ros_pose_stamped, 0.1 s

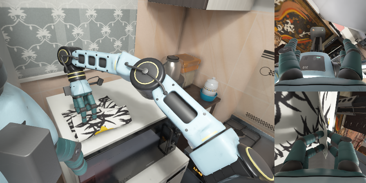R 474 -446 61, -34 36 -87, -62 61 50, 0, tips 19 2 126, 19 18 132, -19 18 132, -19 4 120. L 343 -64 282, 0 0 -100, 0 -100 0, 112, tips 19 66 131, 19 -66 131, -19 -66 131, -19 66 131. Camera 254 -27 458, 10 -85 -53, -98 -16 7
right_pose: {position: {x: 0.4744, y: -0.4457, z: 0.0606}, orientation: {x: 0.371, y: -0.892, z: -0.240, w: 0.093}}
right_gripper: {position: 0.0000}
right_thumb: {thumb_x: 0.0187, thumb_y: 0.0025, thumb_z: 0.1256}
right_index: {index_x: 0.0186, index_y: 0.0178, index_z: 0.1321}
right_middle: {middle_x: -0.0186, middle_y: 0.0182, middle_z: 0.1324}
right_ring: {ring_x: -0.0186, ring_y: 0.0044, ring_z: 0.1202}
left_pose: {position: {x: 0.3434, y: -0.0643, z: 0.2822}, orientation: {x: -1.000, y: -0.001, z: 0.001, w: 0.000}}
left_gripper: {position: 0.1117}
left_thumb: {thumb_x: 0.0186, thumb_y: 0.0661, thumb_z: 0.1310}
left_index: {index_x: 0.0186, index_y: -0.0661, index_z: 0.1310}
left_middle: {middle_x: -0.0186, middle_y: -0.0661, middle_z: 0.1310}
left_ring: {ring_x: -0.0186, ring_y: 0.0661, ring_z: 0.1310}

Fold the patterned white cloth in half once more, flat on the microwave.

right_pose: {position: {x: 0.5112, y: -0.4840, z: 0.0625}, orientation: {x: 0.379, y: -0.915, z: -0.130, w: 0.056}}
right_thumb: {thumb_x: 0.0187, thumb_y: 0.0051, thumb_z: 0.1240}
right_index: {index_x: 0.0186, index_y: 0.0137, index_z: 0.1310}
right_middle: {middle_x: -0.0186, middle_y: 0.0144, middle_z: 0.1309}
right_ring: {ring_x: -0.0186, ring_y: 0.0067, ring_z: 0.1190}
left_pose: {position: {x: 0.3433, y: -0.0644, z: 0.2821}, orientation: {x: -1.000, y: -0.001, z: 0.002, w: 0.001}}
